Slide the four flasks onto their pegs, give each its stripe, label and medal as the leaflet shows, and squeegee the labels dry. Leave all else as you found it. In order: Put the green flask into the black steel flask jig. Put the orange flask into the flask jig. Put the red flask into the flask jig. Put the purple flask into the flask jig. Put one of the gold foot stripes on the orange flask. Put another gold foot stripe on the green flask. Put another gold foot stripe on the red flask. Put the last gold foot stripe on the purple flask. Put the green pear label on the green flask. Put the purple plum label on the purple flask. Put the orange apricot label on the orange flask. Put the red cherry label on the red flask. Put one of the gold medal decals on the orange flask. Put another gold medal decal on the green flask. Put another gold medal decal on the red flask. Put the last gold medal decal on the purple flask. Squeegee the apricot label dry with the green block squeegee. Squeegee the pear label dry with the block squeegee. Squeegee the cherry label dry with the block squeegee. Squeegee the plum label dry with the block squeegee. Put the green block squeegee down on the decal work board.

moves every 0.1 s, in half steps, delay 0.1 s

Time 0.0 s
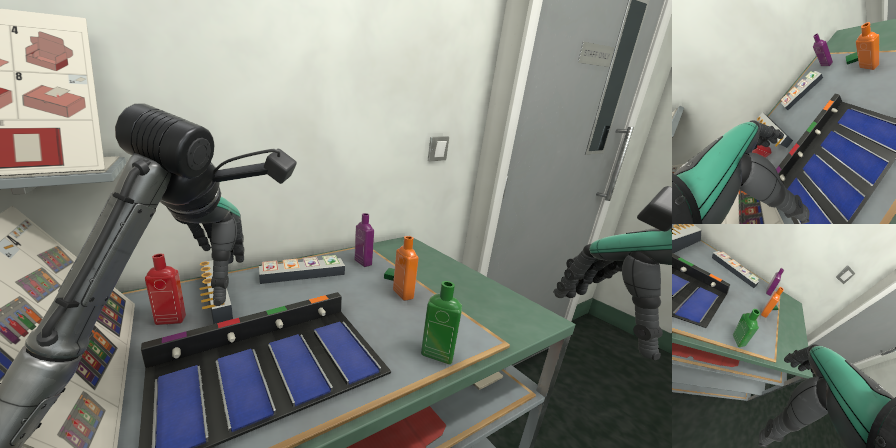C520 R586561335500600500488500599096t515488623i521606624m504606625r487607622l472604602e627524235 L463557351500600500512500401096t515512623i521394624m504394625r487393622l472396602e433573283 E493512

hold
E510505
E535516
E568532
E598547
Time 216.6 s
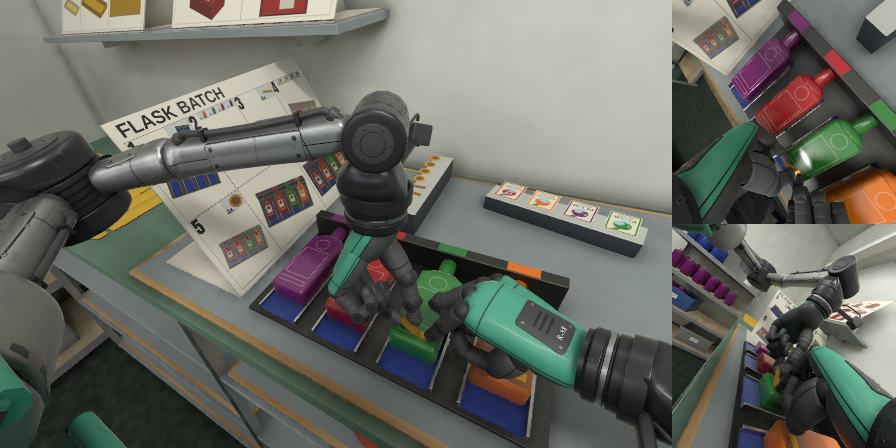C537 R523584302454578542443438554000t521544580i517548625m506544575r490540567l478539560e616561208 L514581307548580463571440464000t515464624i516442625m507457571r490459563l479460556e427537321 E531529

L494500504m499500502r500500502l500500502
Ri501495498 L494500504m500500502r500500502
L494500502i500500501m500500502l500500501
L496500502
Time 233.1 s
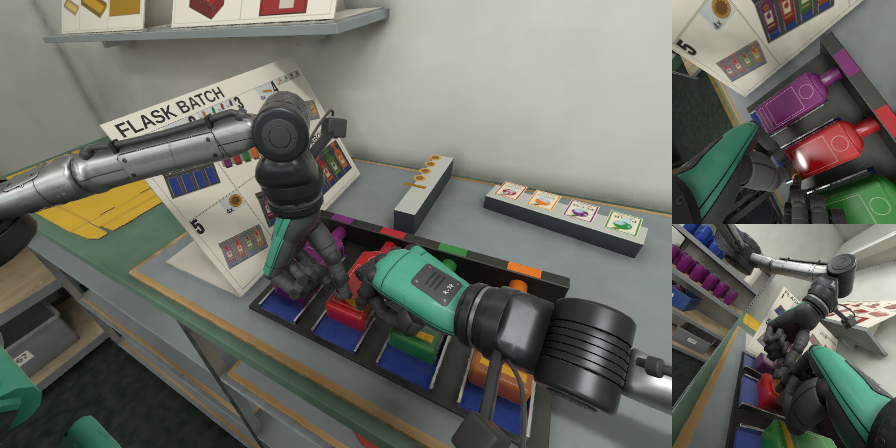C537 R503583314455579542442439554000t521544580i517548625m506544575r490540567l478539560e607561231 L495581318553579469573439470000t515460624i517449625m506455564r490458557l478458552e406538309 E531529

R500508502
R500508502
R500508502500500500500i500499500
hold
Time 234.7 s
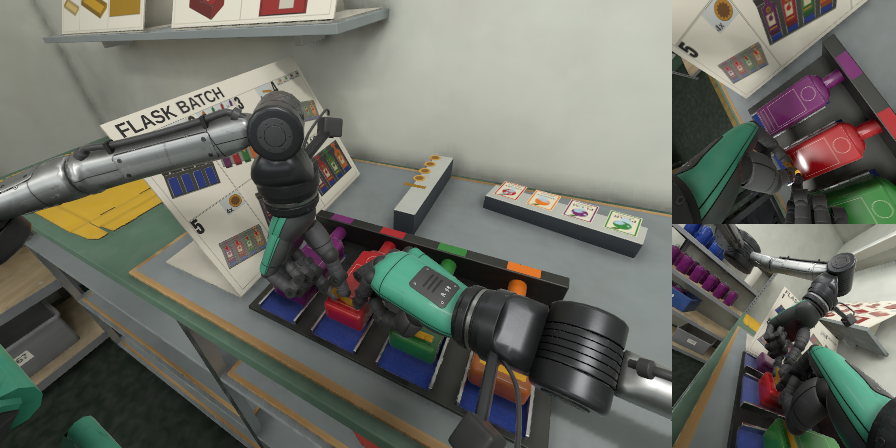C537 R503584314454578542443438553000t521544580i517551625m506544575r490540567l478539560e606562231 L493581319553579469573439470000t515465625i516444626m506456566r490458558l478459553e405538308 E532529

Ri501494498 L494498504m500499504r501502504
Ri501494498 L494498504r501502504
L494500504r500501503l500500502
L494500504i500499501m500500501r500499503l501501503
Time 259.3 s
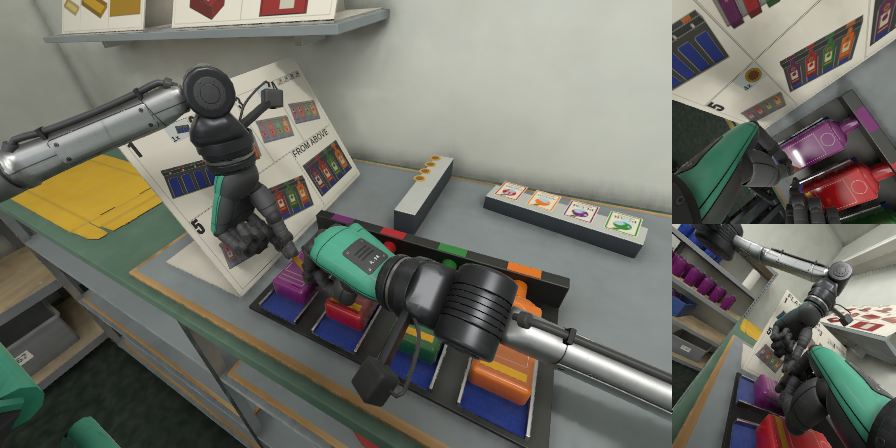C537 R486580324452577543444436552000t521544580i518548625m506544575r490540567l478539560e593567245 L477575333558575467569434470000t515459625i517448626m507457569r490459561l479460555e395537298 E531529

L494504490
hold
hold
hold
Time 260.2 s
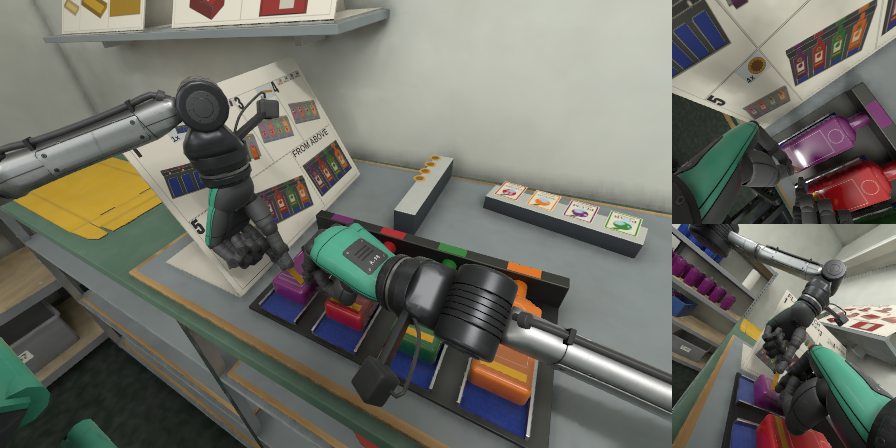C537 R486580324452577543444436552000t521544580i518548625m506544575r490540567l478539560e593567245 L475577330557575466569434470000t515459625i517448626m507457569r490459561l479460555e393537295 E531529

L500508500
L496508502
L496506502
L496506502
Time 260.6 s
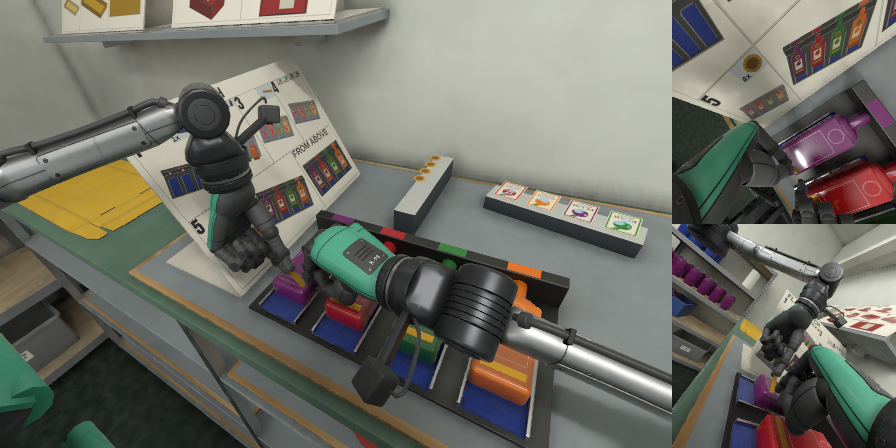C537 R486580324452577543444436552000t521544580i518548625m506544575r490540567l478539560e593567245 L475579330558574466568433470000t515459625i517448626m507457569r490459561l479460555e393537295 E531529

L496506500
L496506500
L498504500
L500504502
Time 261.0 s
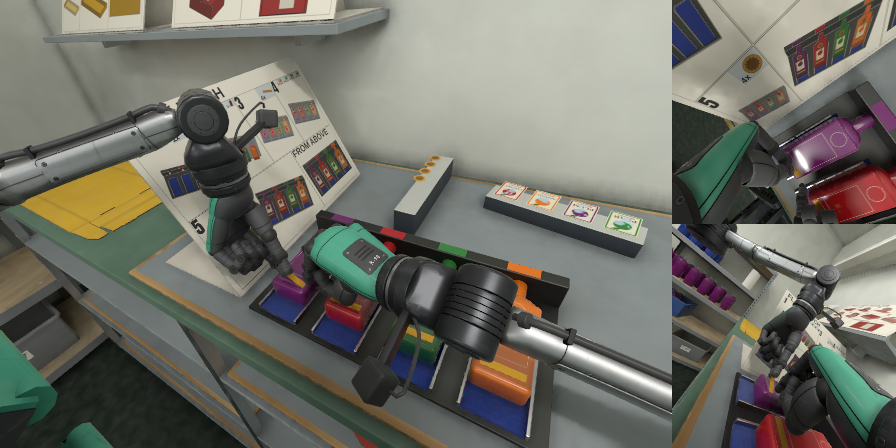C537 R486580324452577543444436552000t521544580i518548625m506544575r490540567l478539560e593567245 L474581330558574466568433470000t515459625i517448626m507457569r490459561l479460555e392537294 E531529

L500502502
hold
hold
R498500500
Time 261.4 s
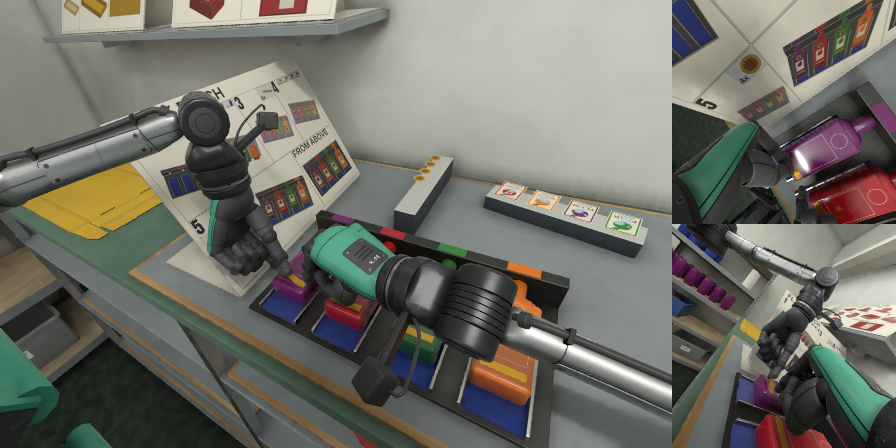C537 R486580324452577543444436552000t521544580i518548625m506544575r490540567l478539560e593567245 L474581331558574466568433470000t515459625i517448626m507457569r490459561l479460555e392537294 E531529

R496500502
R494500504
R494502504
R492502504
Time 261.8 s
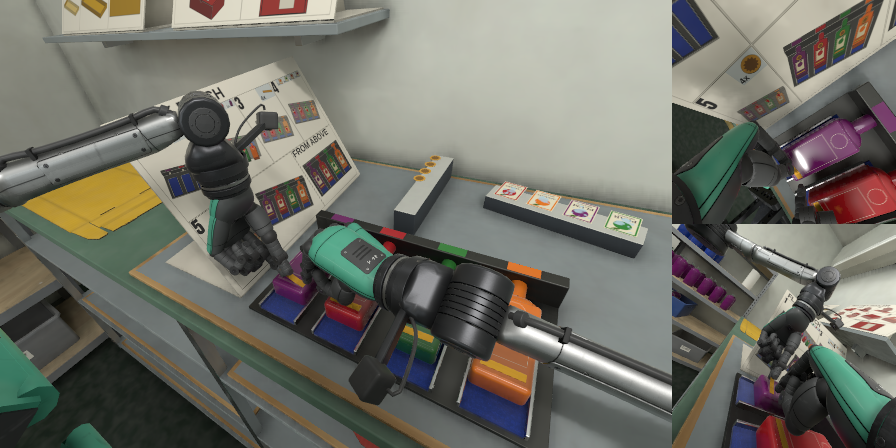C537 R485581325452577543444436552000t521544580i518548625m506544575r490540567l478539560e592568245 L474581331558574466568433470000t515459625i517448626m507457569r490459561l479460555e392537294 E531529

R490502504
R490502504
R492504504
R494506504
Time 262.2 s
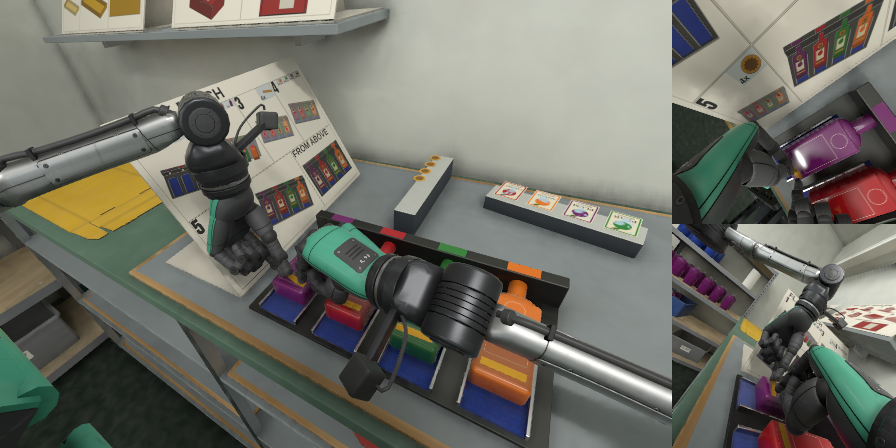C537 R483581326452577543444436552000t521544580i518548625m506544575r490540567l478539560e590568246 L474581331558574466568433470000t515459625i517448626m507457569r490459561l479460555e392537294 E531529

R498508502
R500508500
R500508500
R500508500
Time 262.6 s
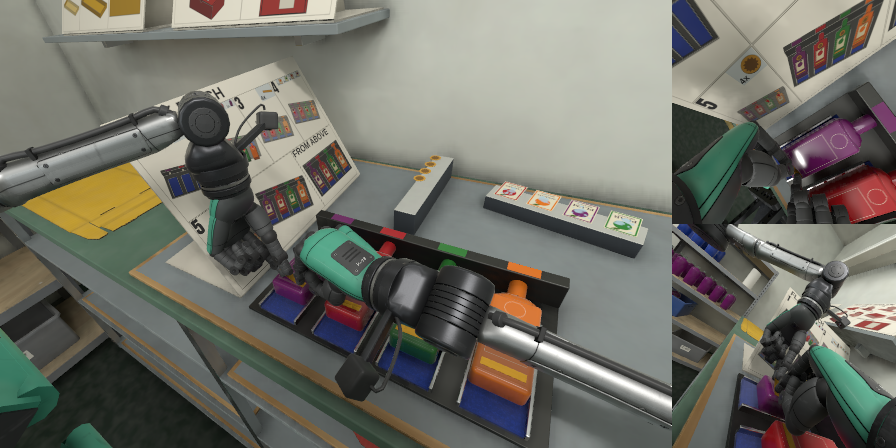C537 R482583326452577543444436552000t521544580i518548625m506544575r490540567l478539560e589569247 L474581331558574466568433470000t515459625i516448626m507457569r490459561l479460555e392537294 E531529

R498508498
R498508500i499500500
R500508500
R500508500
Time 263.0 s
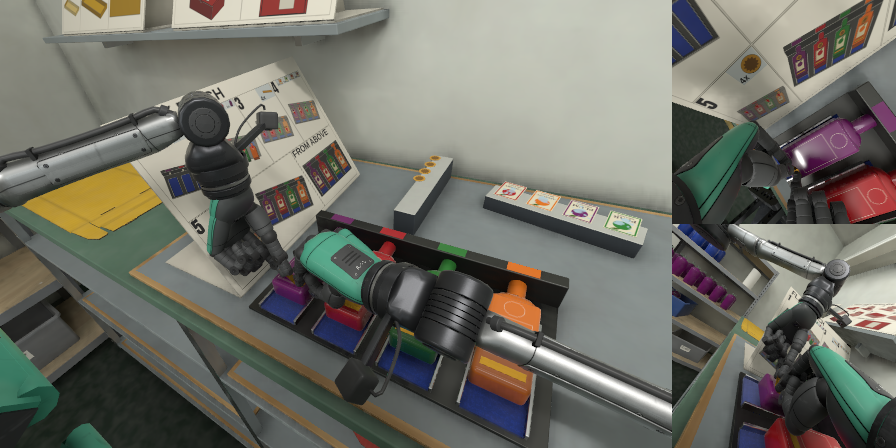C537 R482584326452576543444435552000t521544580i517549625m506544575r490540567l478539560e589570246 L474581331558574466568433470000t515459625i516448626m507457569r490459561l479460555e392537294 E531529

Ri500498499
Ri500497499
hold
hold
Ri500496499
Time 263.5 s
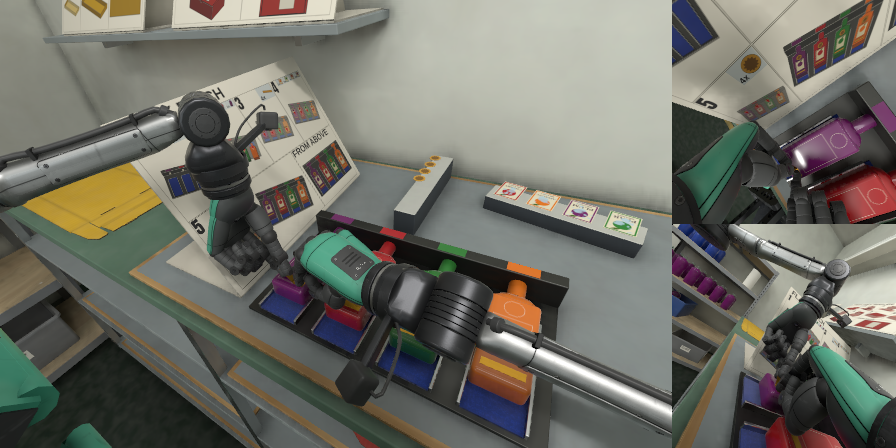C537 R482584326452576543444435552000t521544580i517550625m506544575r490540567l478539560e589571246 L474581331558574466568433470000t515459625i516448626m507457569r490459561l479460555e392537294 E531529

Ri501496499
Ri501495498
hold
hold
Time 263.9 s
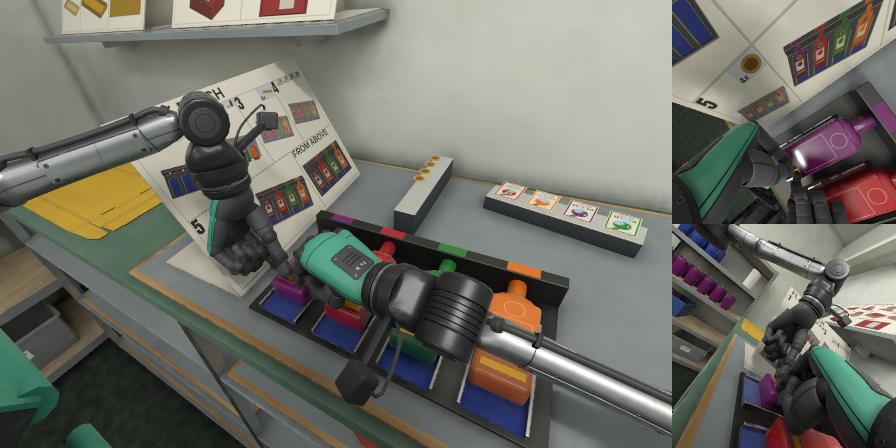C537 R482584326452576543444435552000t521544580i517549625m506544575r490540567l478539560e589571246 L474581331558574466568433470000t515459625i516448626m507457569r490459561l479460555e392537294 E531529

Lt501496499i500501500
Ri501493498 L498500500t500501500i500499500
hold
Ri501492497 Lt500502500i500498500
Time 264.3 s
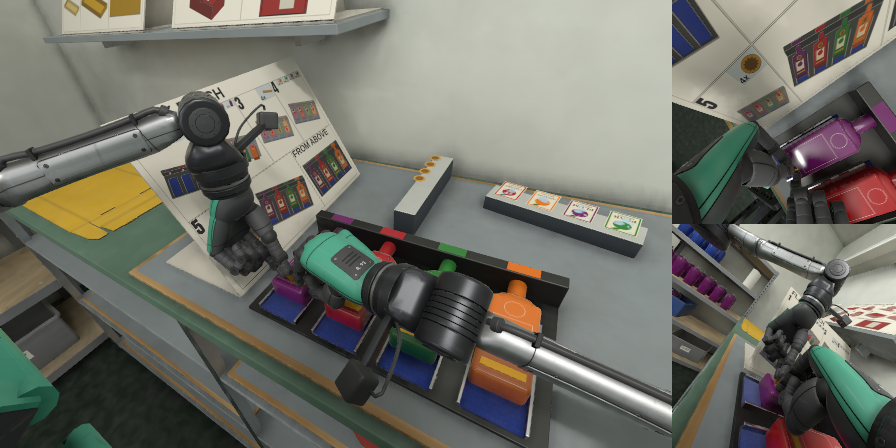C537 R482584326452576543444435552000t521544580i517549625m506544575r490540567l478539560e589571246 L474581331558574466568433470000t515459625i516447626m507457569r490459561l479460555e392537294 E531529

Ri501494498 Lt500502500i499496501
Lt500502500i499495501
Lt500506499i498488500m500500502r500500502l500500502
Lt500504499i498486500m500500504l500501502
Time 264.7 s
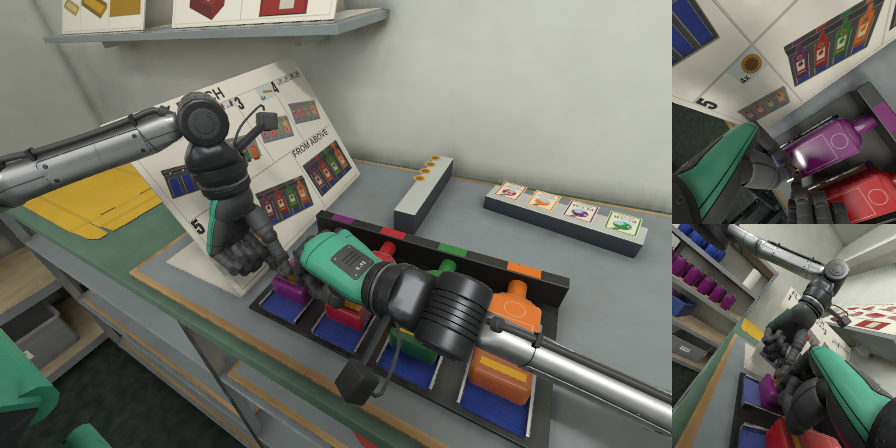C537 R482584326452576543444435552000t521544580i517548625m506544575r490540567l478539560e589571246 L474581331558574466568433470000t515462626i516447626m507457569r490459561l479460555e392537294 E531529

Lt500502499i498487499m500500504l500501503
Li499492498r500500502l500500502
Ri501494498 Lm500500502l500500502
L496500504i499495500r500500502
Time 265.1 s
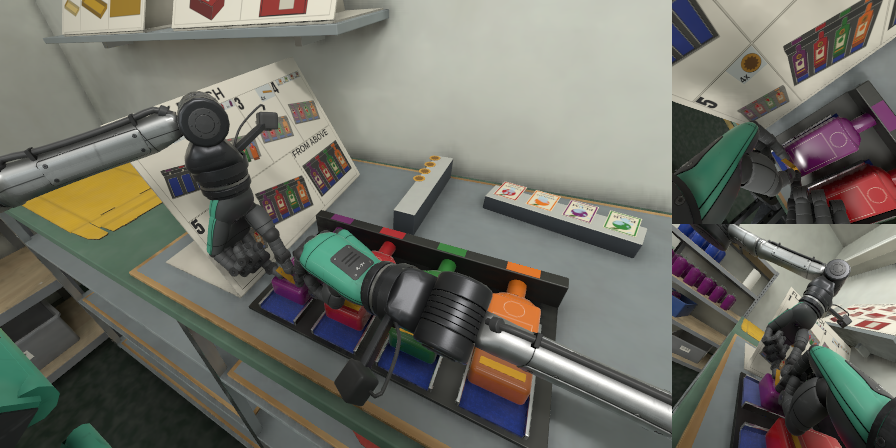C537 R482584326452576543444435552000t521544580i517549625m506544575r490540567l478539560e589571246 L474581330558574466568433470003t515466625i516439624m507457573r490459563l479461558e392537294 E532529

Li499496502r500501501
Ri501493498 L494500504i499497502r500501501
Li499498502r500501501
hold
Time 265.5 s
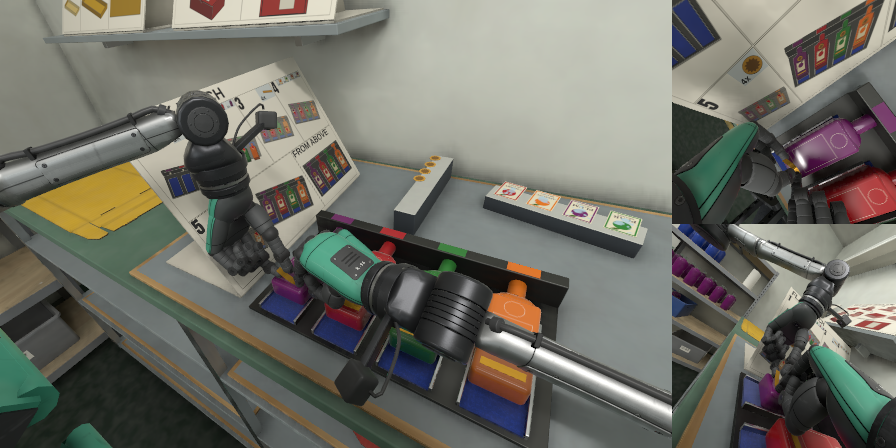C537 R482584326452576543444435552000t521544580i517548625m506544575r490540567l478539560e589571246 L474581331558574466568433469003t515466624i516438624m507457574r490460565l479461559e392537294 E531529

L498500502i499499502
hold
Ri501493498
Li500498501
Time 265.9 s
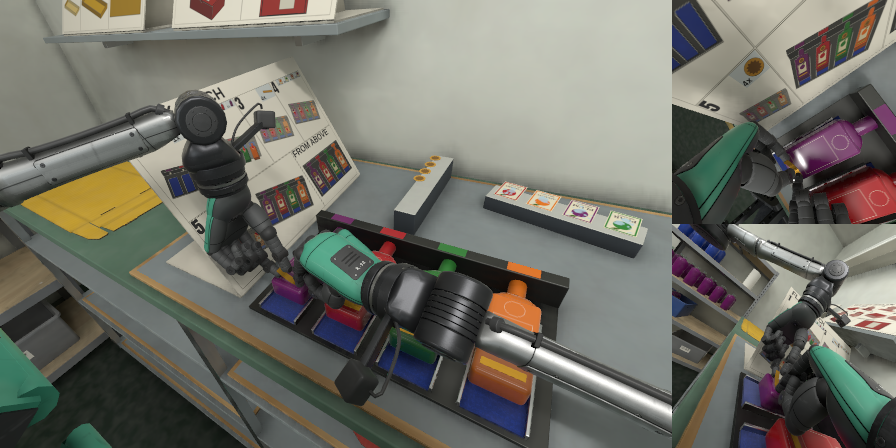C537 R482584326452576543444435552000t521544580i517548625m506544575r490540567l478539560e589571246 L473581331558574466568433470002t515466624i516440626m507457574r490460566l479461559e392537294 E532529

hold
hold
Ri501495498 L498498502
L498496504i499498500
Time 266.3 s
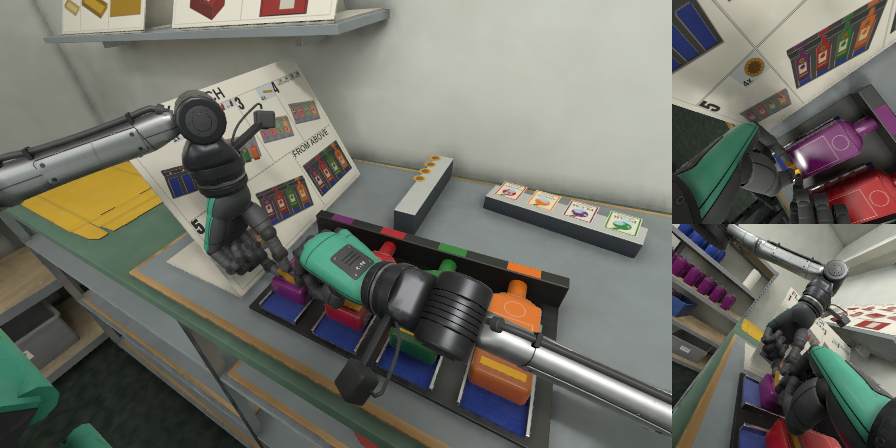C537 R482584326452576543444435552000t521544580i517547624m506544575r490540567l478539560e589571246 L473581331558574466568433470002t515466624i516441626m507457574r490460566l479461559e392537294 E531529

Ri500496499 L496496504
L494498504i500501500
L494498506i500502500
Ri501495498 L494498506
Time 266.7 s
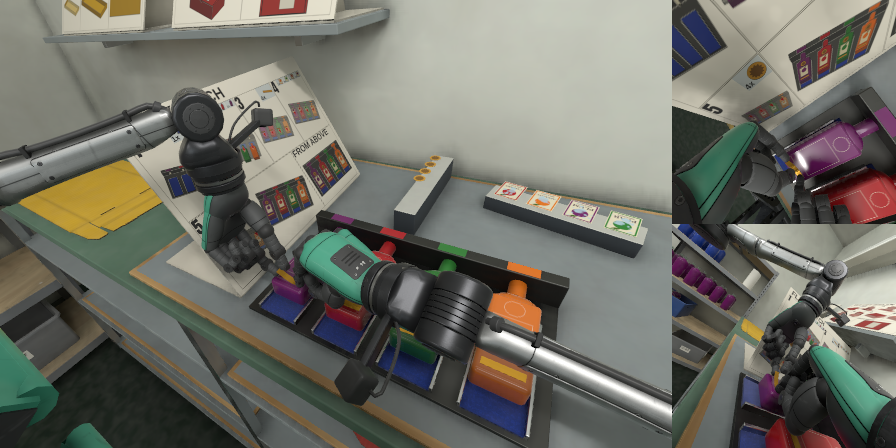C537 R482584326452576543444435552000t521544580i517548625m506544575r490540567l478539560e589571246 L472580332558574466568433470003t515466624i515439626m507457574r490460566l479461559e392537293 E531529

L494500506i500501499
L494502504
Ri501493498 L494500502
L496500502
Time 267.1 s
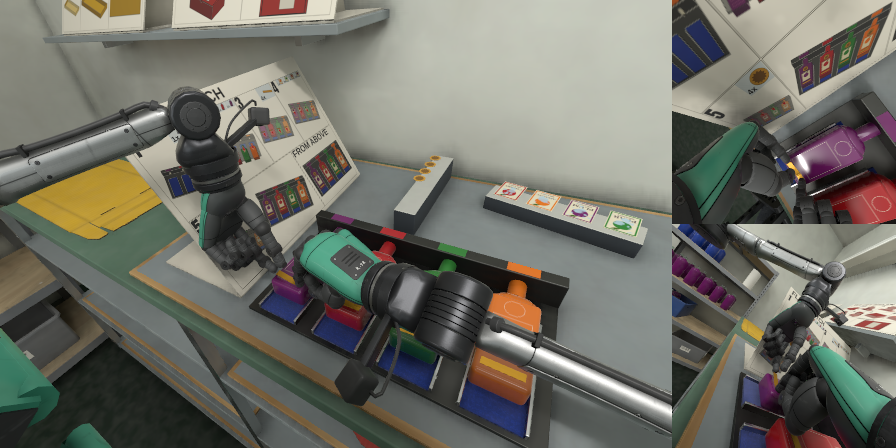C537 R482584326452576543444435552000t521544580i517548625m506544575r490540567l478539560e589571246 L471580333558574466568433470002t515466624i516441625m507457574r490460566l479461559e391537293 E531529

Ri501494498
hold
Ri500496499
hold
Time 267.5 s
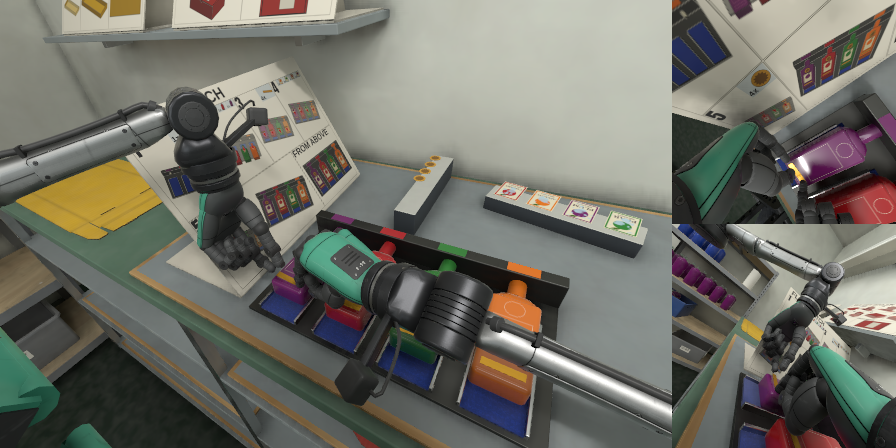C537 R482584326452576543444435552000t521544580i517547624m506544575r490540567l478539560e589571246 L470580333558574466568433470002t515466624i516441625m507457574r490460566l479461559e391537292 E531529

L500498500t500503500i499497500
L502488504t500509500i499491500
Ri500497499 L504478510t500514500i499486500
L506472516502504500500t500517500i500483500
L511468522502508500500
